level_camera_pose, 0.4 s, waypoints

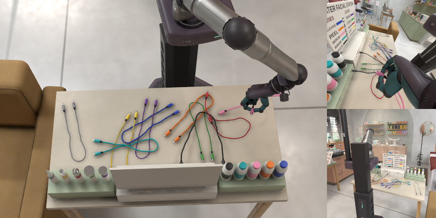R 323 1534 746, -10 93 -36, -96 0 27, 1, tips 19 35 105, 19 57 107, 7 45 63, -10 43 56, -22 42 51. Base. Camera 2581, -1 90 44, 100 1 0
R581884436490593464404500527001t500500500i500500500m500500500r500500500l500500500 B500500500

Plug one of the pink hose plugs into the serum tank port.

R582920418498593462400500506000t502518489i504481486l501500501
